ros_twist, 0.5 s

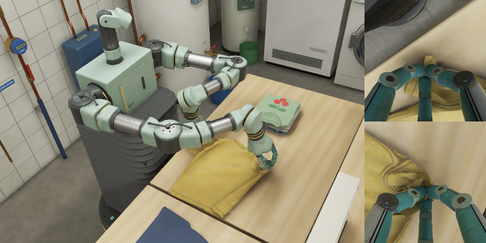R 673 51 854, 30 11 -95, 90 -36 25, 3, tips 0 -8 148, 8 5 148, -8 6 148. L 341 46 817, 1 0 -100, 8 100 0, 3, tips 0 9 147, 7 -5 148, -9 -6 147. Base. Camera 1004 -841 1900, -47 59 -65, 82 56 -9

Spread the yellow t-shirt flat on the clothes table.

right_twist: {linear: {x: 0.020, y: -0.005, z: -0.032}, angular: {x: 0.03, y: -0.04, z: 0.00}}
right_gripper: {position: 0.004}
right_thumb: {thumb_x: 0.000, thumb_y: 0.000, thumb_z: 0.000}
right_index: {index_x: 0.000, index_y: 0.000, index_z: 0.000}
right_middle: {middle_x: 0.000, middle_y: 0.000, middle_z: 0.000}
left_twist: {linear: {x: 0.000, y: 0.000, z: 0.000}, angular: {x: 0.00, y: 0.00, z: 0.00}}
left_gripper: {position: 0.000}
left_thumb: {thumb_x: 0.000, thumb_y: 0.000, thumb_z: 0.000}
left_index: {index_x: 0.000, index_y: 0.000, index_z: 0.000}
left_middle: {middle_x: 0.000, middle_y: 0.000, middle_z: 0.000}
cmd_vel: {linear: {x: 0.000, y: 0.000}, angular: {z: 0.000}}
